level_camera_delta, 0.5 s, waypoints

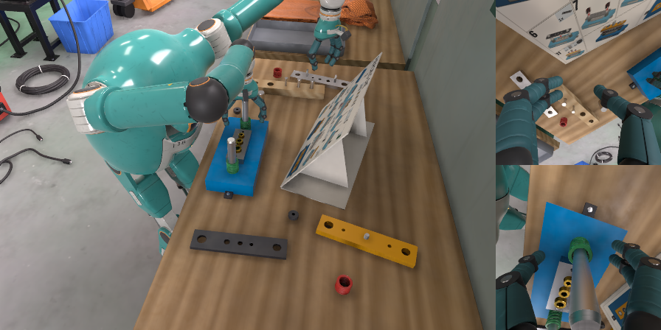R -19 700 903, 1 100 2, 98 -2 18, 97, tips 0 -59 146, 12 56 147, -12 54 146. L 233 570 1023, 0 100 0, -83 0 -56, 45, tips 0 31 145, 12 -30 146, -12 -31 146. Base. Camera 784, -1 71 70, 100 1 0

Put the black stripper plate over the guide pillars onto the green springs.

R500460500500500500474t500513499i500486497m500486496 L501500500500500500499t500500500i500500500 B500500500
